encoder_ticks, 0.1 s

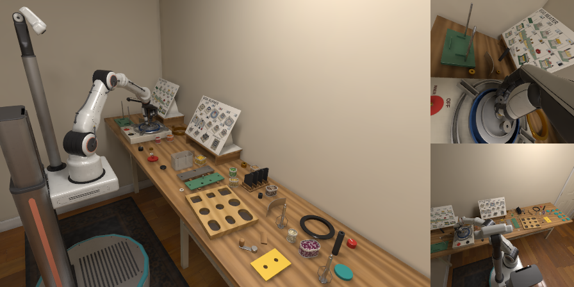R joints -42 37 80 6 32 -29, 588 545 95, 0 0 -100, 61 80 0, 18, tips 21 47 177, 34 87 179, 9 84 178, -14 58 88, -31 57 80. Torso joints 530. Base. Camera -34 -1216 748, 54 73 -41, 82 -57 5
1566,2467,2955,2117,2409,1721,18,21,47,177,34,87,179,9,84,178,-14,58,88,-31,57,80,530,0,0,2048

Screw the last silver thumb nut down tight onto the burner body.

1542,2461,2970,1946,2389,1982,3,22,60,173,33,79,176,9,80,176,-14,58,87,-30,57,79,530,0,0,2048
